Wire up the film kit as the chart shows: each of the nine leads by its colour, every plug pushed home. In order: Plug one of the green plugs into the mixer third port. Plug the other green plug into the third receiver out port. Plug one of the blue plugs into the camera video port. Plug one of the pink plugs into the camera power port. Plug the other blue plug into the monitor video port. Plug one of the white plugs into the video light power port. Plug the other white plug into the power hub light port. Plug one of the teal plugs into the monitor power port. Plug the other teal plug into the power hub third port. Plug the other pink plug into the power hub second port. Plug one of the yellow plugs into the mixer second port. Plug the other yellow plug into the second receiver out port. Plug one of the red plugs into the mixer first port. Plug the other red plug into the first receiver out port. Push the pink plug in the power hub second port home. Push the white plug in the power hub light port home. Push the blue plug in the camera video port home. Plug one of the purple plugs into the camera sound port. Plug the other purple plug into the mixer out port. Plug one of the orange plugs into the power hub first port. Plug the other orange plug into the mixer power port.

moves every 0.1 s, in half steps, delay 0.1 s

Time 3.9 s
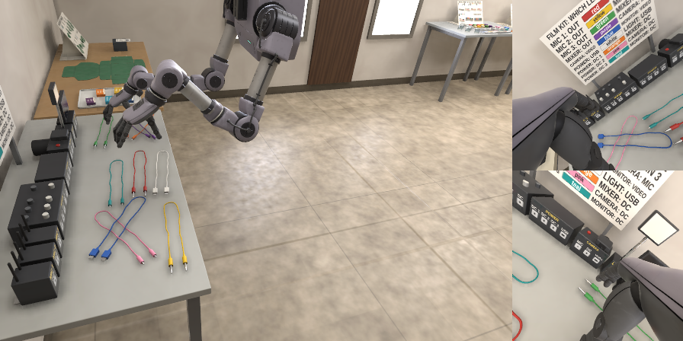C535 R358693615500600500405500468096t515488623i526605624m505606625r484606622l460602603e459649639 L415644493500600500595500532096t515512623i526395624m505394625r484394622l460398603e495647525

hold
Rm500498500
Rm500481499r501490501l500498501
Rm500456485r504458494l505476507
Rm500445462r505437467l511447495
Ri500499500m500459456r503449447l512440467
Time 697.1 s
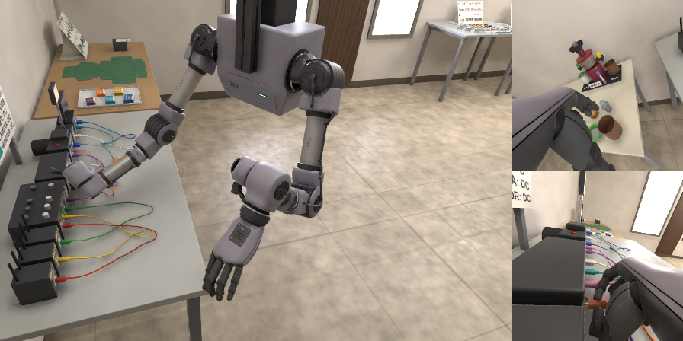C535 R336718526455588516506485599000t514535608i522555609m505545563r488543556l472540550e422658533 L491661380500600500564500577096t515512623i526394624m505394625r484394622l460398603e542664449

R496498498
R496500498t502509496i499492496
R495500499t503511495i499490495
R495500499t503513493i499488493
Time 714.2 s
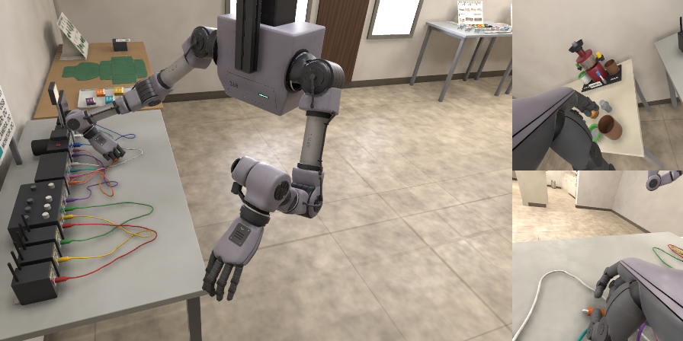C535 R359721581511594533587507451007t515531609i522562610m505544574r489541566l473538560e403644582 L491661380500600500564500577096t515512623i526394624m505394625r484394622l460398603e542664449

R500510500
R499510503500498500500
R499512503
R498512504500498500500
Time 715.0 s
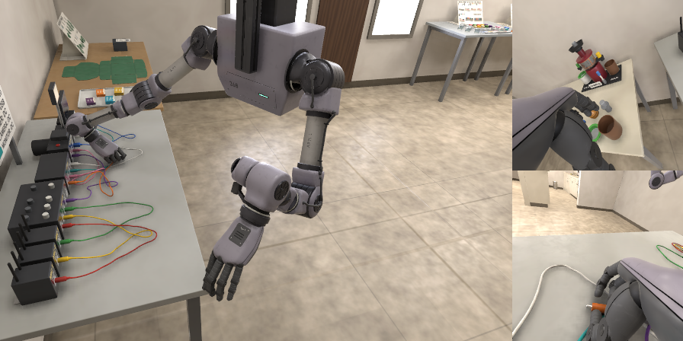C535 R358725582511594533588506452009t515529609i522563610m505544574r489541566l473538560e401645575 L491661380500600500564500577096t515512623i526394624m505394625r484394622l460398603e542664449

R499504498
R500504500
R500504500
R500504500
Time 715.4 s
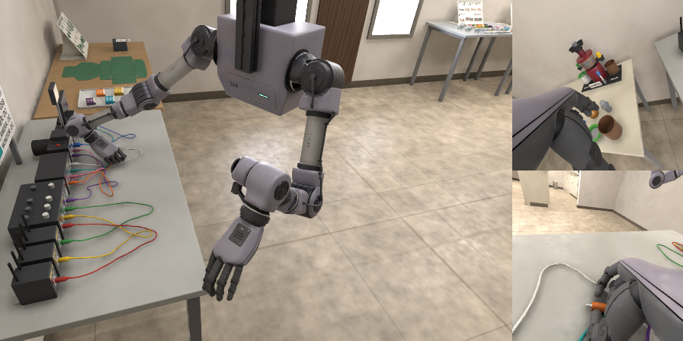C535 R358725581511594533588506452009t515529609i522563610m505544574r489541566l473538560e401645574 L491661380500600500564500577096t515512623i526394624m505394625r484394622l460398603e542664449

hold
R502502499
R500502500
R500504500
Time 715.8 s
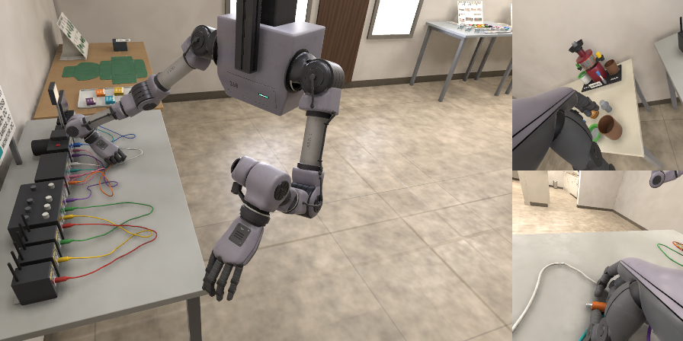C535 R358726582511594533588507452009t515529609i522563610m505544574r489541566l473538560e401645573 L491661380500600500564500577096t515512623i526394624m505394625r484394622l460398603e542664449

hold
R500504500
hold
R500500500
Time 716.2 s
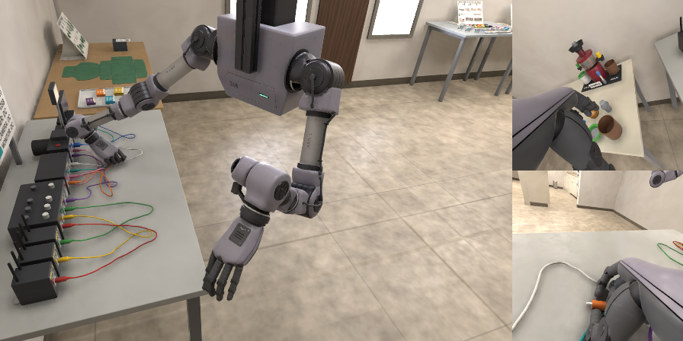C535 R358727581511594533588507452009t516530608i522563610m505544574r489541566l473538560e400644572 L491661380500600500564500577096t515512623i526394624m505394625r484394622l460398603e542664449

hold
hold
hold
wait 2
R502502496
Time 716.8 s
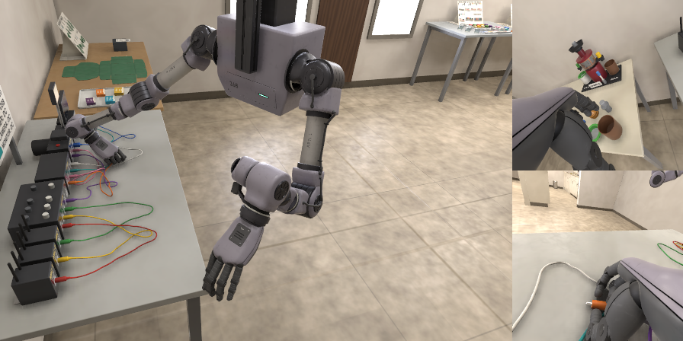C535 R358726581511594533588507452009t516529608i522563610m505544574r489541566l473538560e400644572 L491661380500600500564500577096t515512623i526394624m505394625r484394622l460398603e542664449

R503502494
R502502492
R501502490
R499502491
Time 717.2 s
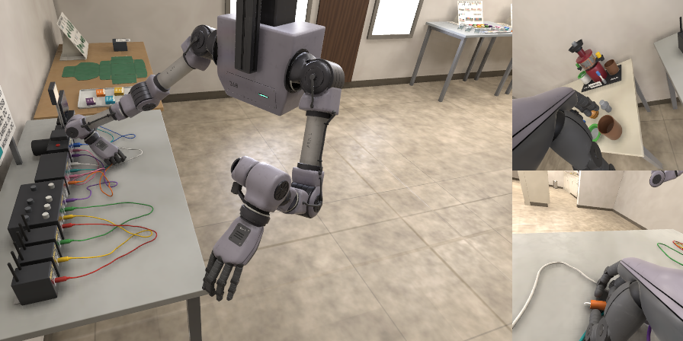C535 R358727580511594533588507452010t516529608i522563610m505544574r489541566l473538560e400645572 L491661380500600500564500577096t515512623i526394624m505394625r484394622l460398603e542664449

R500502493
R499502491
R501502490t498500501
hold
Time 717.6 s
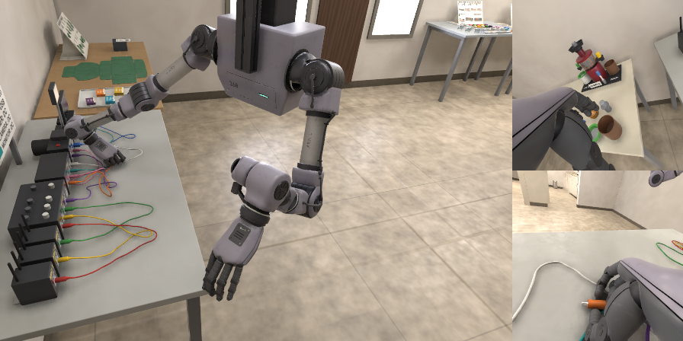C535 R358727579511594533588507452010t517529608i522563610m505544574r489541566l473538560e400644571 L491661380500600500564500577096t515512623i526394624m505394625r484394622l460398603e542664449

hold
Rt497501500
hold
hold
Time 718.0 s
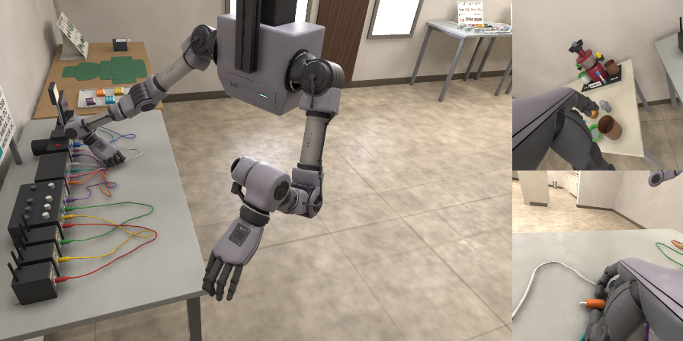C535 R358727579511594533588507452010t516529609i522563610m505544574r489541566l473538560e400644571 L491661380500600500564500577096t515512623i526394624m505394625r484394622l460398603e542664449

R502502496499492498500t499503500i500498500
R503500494499484498500t500503499i500497499
R505500492500482500500t500501500i500499500
R505500497500484500500i500499499
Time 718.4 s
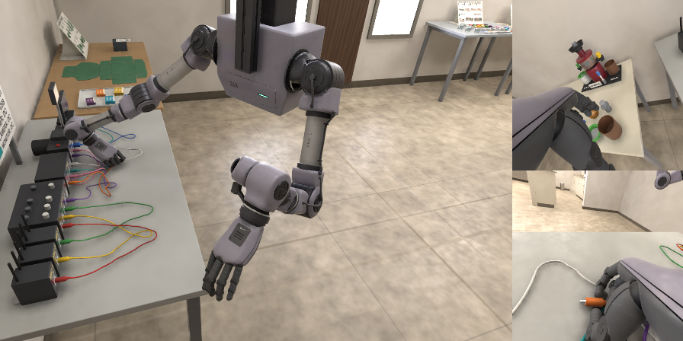C535 R358726578509594534591506459007t516531608i522561609m505544574r489541566l473538560e401645570 L491661380500600500564500577096t515512623i526394624m505394625r484394622l460398603e542664449

R502500499500490500500t499500500i500501500
Rt499501500
hold
Rt499501500
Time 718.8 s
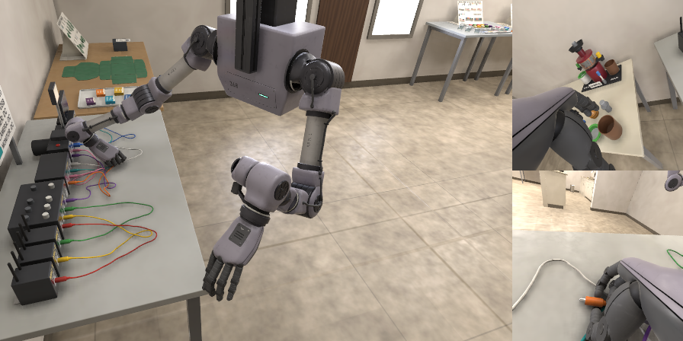C535 R358726578506594534593507464007t516530608i522562609m505544574r489541566l473538560e402647572 L491661380500600500564500577096t515512623i526394624m505394625r484394622l460398603e542664449

hold
hold
Rt500503500i500497500
Rt500505500i500496500
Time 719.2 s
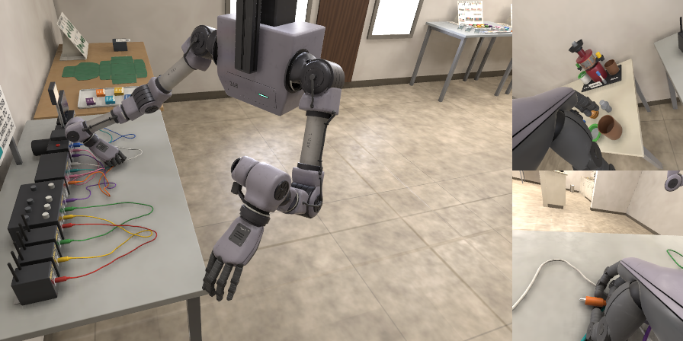C535 R358726578506594534593507464006t515531608i522562609m505544574r489541566l473538560e402647572 L491661380500600500564500577096t515512623i526394624m505394625r484394622l460398603e542664449

Ri500495500
Ri500501500
Rt500503500
hold
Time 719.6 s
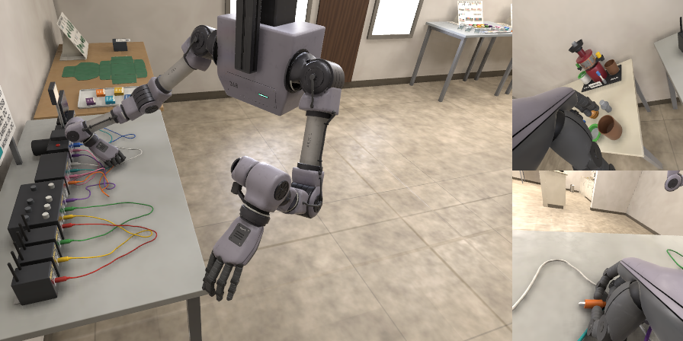C535 R358726578506594534593507464002t516534609i522559609m505544574r489541566l473538560e402647572 L491661380500600500564500577096t515512623i526394624m505394625r484394622l460398603e542664449

Rt500503500
Rt500504500
R503502501
hold
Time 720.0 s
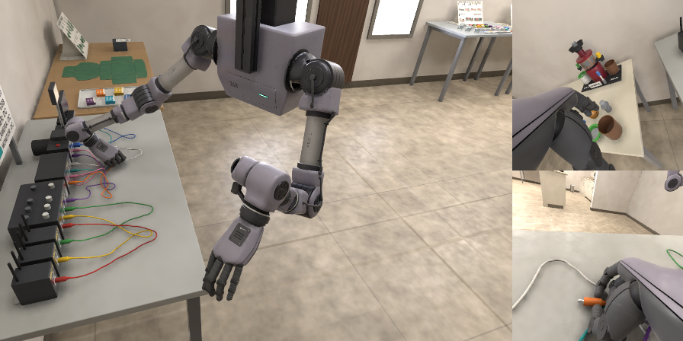C535 R358726578506594534593507464000t516537609i522561609m505544574r489541566l473538560e402647572 L491661380500600500564500577096t515512623i526394624m505394625r484394622l460398603e542664449

Rt500500499i500499500
Rt500502498i500497499m500500498r500500499l500500499
Rt500503498i500496498m500500497r500500497l500500497
R502502499t500502499i500498499m500500497
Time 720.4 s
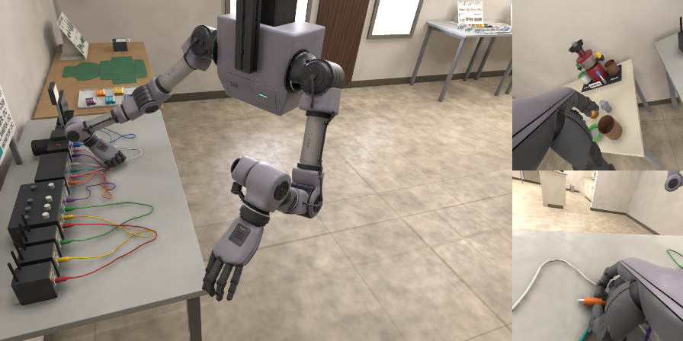C535 R358726578506594534593507464000t516537608i522560609m505544572r489541564l473538558e403647572 L491661380500600500564500577096t515512623i526394624m505394625r484394622l460398603e542664449

Rm500500497r500500497
R502502499m500500497r500500497l500500498
Ri500498499m500500497
Rt500503499m500500497r500501498l500501498
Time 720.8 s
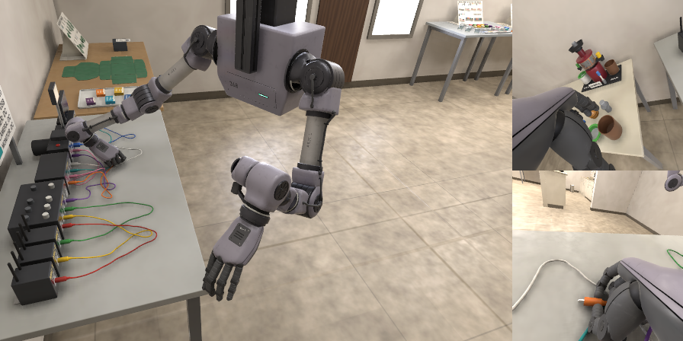C535 R358726578506594534593507464000t516537608i522560609m505544569r489541561l473538556e403647572 L491661380500600500564500577096t515512623i526394624m505394625r484394622l460398603e542664449

Rr500501498l500501498
Ri500497499m500500498
Rm500501498r500501498l500501498
R502504499
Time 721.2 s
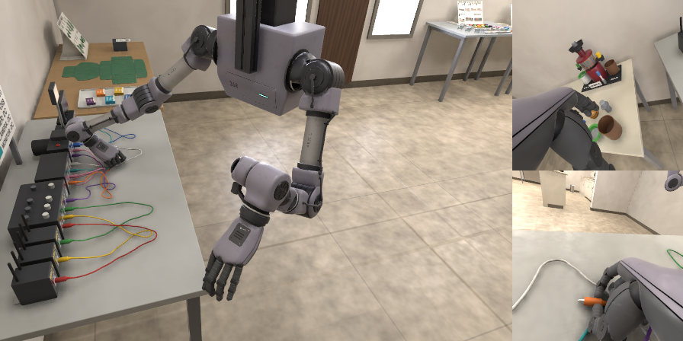C535 R358726578506594534593507464000t516537608i522559609m505544566r488542558l473539553e403647572 L491661380500600500564500577096t515512623i526394624m505394625r484394622l460398603e542664449

R500506500
Rm500500499
R502506499
hold
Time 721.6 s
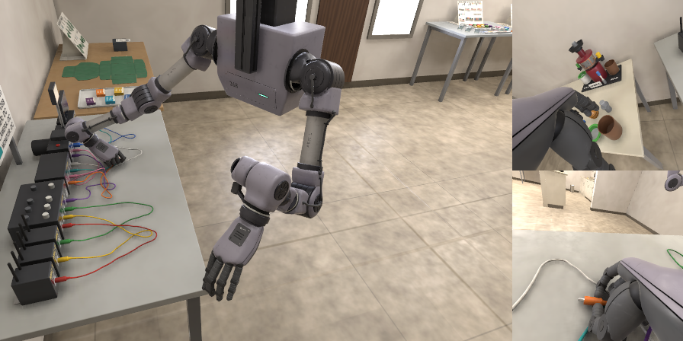C535 R358727578506594534593507464000t516538607i522560609m505545565r488542558l472539552e402647571 L491661380500600500564500577096t515512623i526394624m505394625r484394622l460398603e542664449

hold
R502498499t500504499i500495498m500500501
R502490499t500510496i499490495
R502482499t502517491i499485491
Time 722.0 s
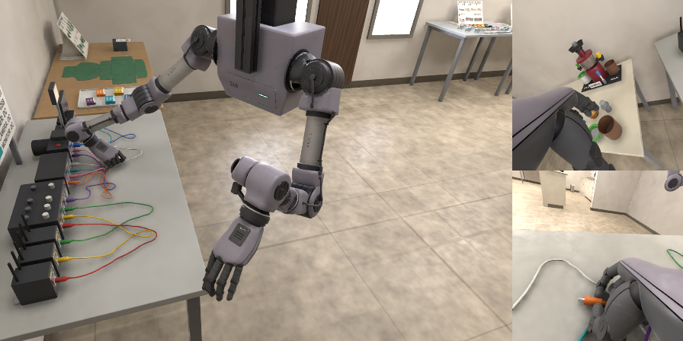C535 R358726578506594534593507465000t516538608i522559609m505545565r488542558l472539552e403647572 L491661380500600500564500577096t515512623i526394624m505394625r484394622l460398603e542664449

R500478500t503518490i499484490m500500499r500500499l500500499
R499480503t503516491i499485491m500500498l500501499
R501484502t502511495i499490495m500500497r500501498l500501498
R502490499t501507497i499493497
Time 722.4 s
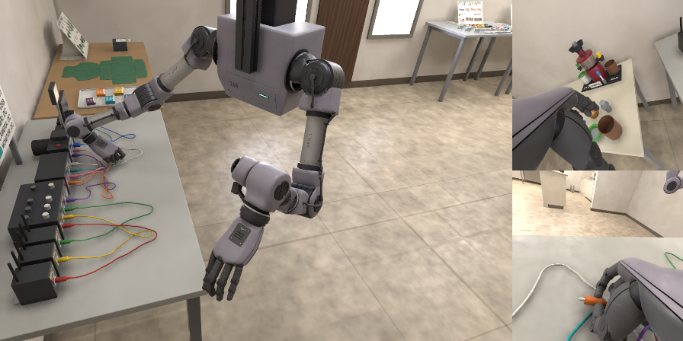C535 R358722578506594534593507465000t515539608i522559609m505545563r488543556l472540551e404647578 L491661380500600500564500577096t515512623i526394624m505394625r484394622l460398603e542664449

Rt502507496
hold
hold
R500496500
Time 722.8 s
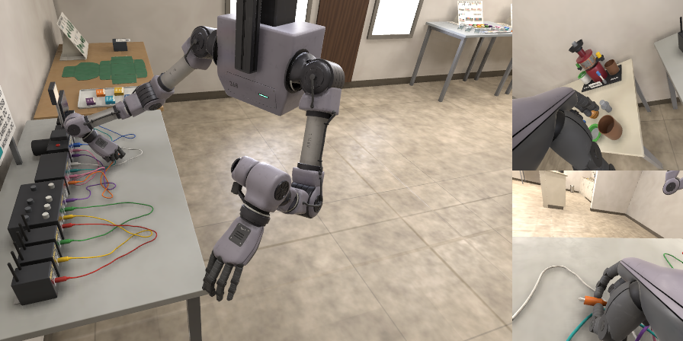C535 R358721578506594534593507464000t515539608i522559609m505545562r488543555l472540550e404647578 L491661380500600500564500577096t515512623i526394624m505394625r484394622l460398603e542664449

R501492497500500504500
R501482495499500510500
R503470489498498513500
R503460485504502514500t501508496i499492496
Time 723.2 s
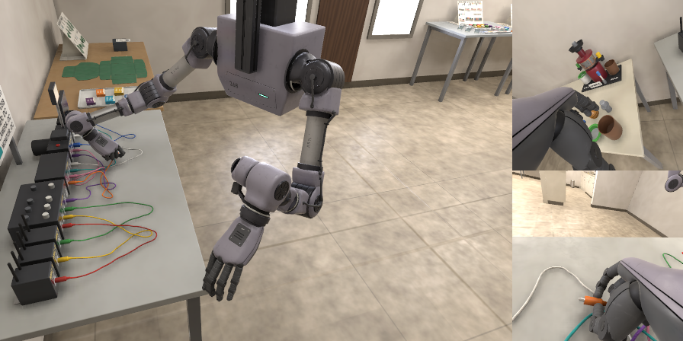C535 R359717577500594534593512465000t515539608i522559609m505545562r488543555l472540550e407646587 L491661380500600500564500577096t515512623i526394624m505394625r484394622l460398603e542664449

R503456477508506518500t502510495i499490494
R505464476510512522500t502512494i499488493
R505472476514518524500t503514492i499487492
R501480478512520525500t503516491i499485491
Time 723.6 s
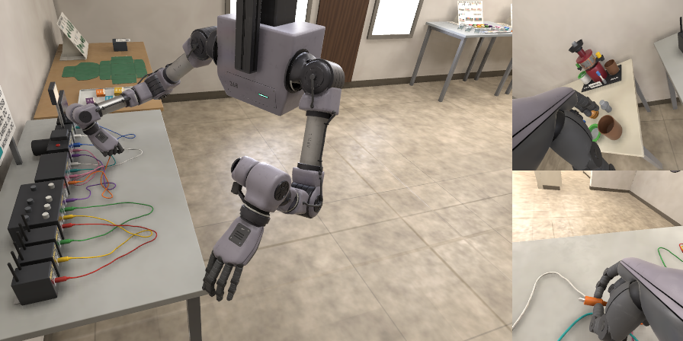C535 R359709572488590543586531459000t515539608i522559609m505545562r488543555l472540550e409642597 L491661380500600500564500577096t515512623i526394624m505394625r484394622l460398603e542664449

R498484478509522527500t502511494i499489494
R498486480506524526500t502507497i500493496m500501500
R498488480505524525500
R498488480504524526500
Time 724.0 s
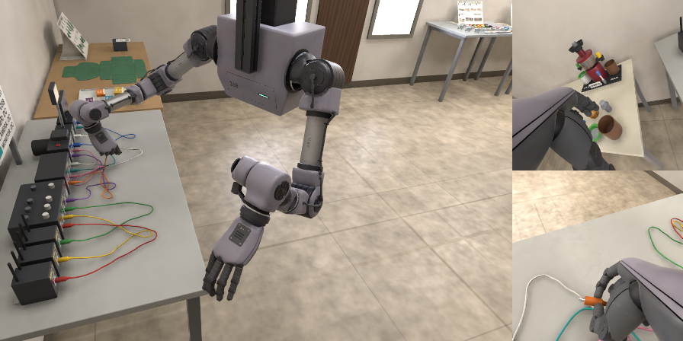C535 R358706568479583551570549448000t515539608i522559609m505545562r488543555l472540550e410640602 L491661380500600500564500577096t515512623i526394624m505394625r484394622l460398603e542664449

R497490479501524525500t502507496
R496492481502526522500
R495492480502528522500
R497492479500528523500
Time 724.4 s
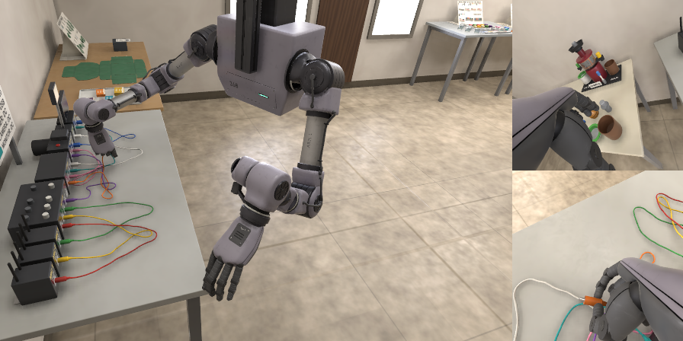C535 R357704565476579556552560439000t515539608i522559609m505546562r488543555l472540550e412639604 L491661380500600500564500577096t515512623i526394624m505394625r484394622l460398603e542664449

R498492480499530522500
R497492483501530518500
R496492481502532515500
R496492481501532513500
